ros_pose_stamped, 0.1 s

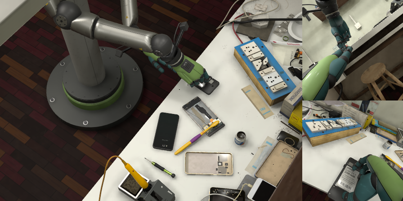R 696 -6 773, -8 30 -95, 99 9 -5, 42, tips 15 8 124, 15 86 125, 6 44 74, -10 40 66, -22 39 60. L 561 -7 663, 70 -3 -71, -71 4 -70, 29, tips 55 -104 74, 27 -143 97, 5 -154 102, -18 -145 98, -40 -123 85. Camera 1234 -752 2104, -38 36 -85, 75 66 -6
right_pose: {position: {x: 0.6962, y: -0.0061, z: 0.7726}, orientation: {x: -0.668, y: -0.728, z: -0.083, w: 0.130}}
right_gripper: {position: 0.0423}
right_thumb: {thumb_x: 0.0150, thumb_y: 0.0077, thumb_z: 0.1243}
right_index: {index_x: 0.0152, index_y: 0.0862, index_z: 0.1250}
right_middle: {middle_x: 0.0060, middle_y: 0.0438, middle_z: 0.0742}
right_ring: {ring_x: -0.0096, ring_y: 0.0403, ring_z: 0.0655}
right_little: {little_x: -0.0215, little_y: 0.0391, little_z: 0.0597}
left_pose: {position: {x: 0.5613, y: -0.0068, z: 0.6630}, orientation: {x: -0.638, y: 0.670, z: -0.273, w: 0.262}}
left_gripper: {position: 0.0295}
left_thumb: {thumb_x: 0.0551, thumb_y: -0.1039, thumb_z: 0.0740}
left_index: {index_x: 0.0270, index_y: -0.1432, index_z: 0.0965}
left_middle: {middle_x: 0.0046, middle_y: -0.1536, middle_z: 0.1016}
left_ring: {ring_x: -0.0177, ring_y: -0.1449, ring_z: 0.0978}
left_little: {little_x: -0.0398, little_y: -0.1226, little_z: 0.0851}

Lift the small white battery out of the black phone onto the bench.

right_pose: {position: {x: 0.6939, y: -0.0059, z: 0.7726}, orientation: {x: -0.668, y: -0.727, z: -0.085, w: 0.131}}
right_gripper: {position: 0.0419}
right_thumb: {thumb_x: 0.0152, thumb_y: 0.0071, thumb_z: 0.1242}
right_index: {index_x: 0.0151, index_y: 0.0860, index_z: 0.1249}
right_ring: {ring_x: -0.0097, ring_y: 0.0402, ring_z: 0.0649}
right_little: {little_x: -0.0214, little_y: 0.0391, little_z: 0.0597}
left_gripper: {position: 0.0291}
left_thumb: {thumb_x: 0.0550, thumb_y: -0.1039, thumb_z: 0.0741}
left_index: {index_x: 0.0271, index_y: -0.1434, index_z: 0.0961}
left_middle: {middle_x: 0.0044, middle_y: -0.1530, middle_z: 0.1021}
left_ring: {ring_x: -0.0177, ring_y: -0.1449, ring_z: 0.0979}
left_little: {little_x: -0.0399, little_y: -0.1226, little_z: 0.0852}
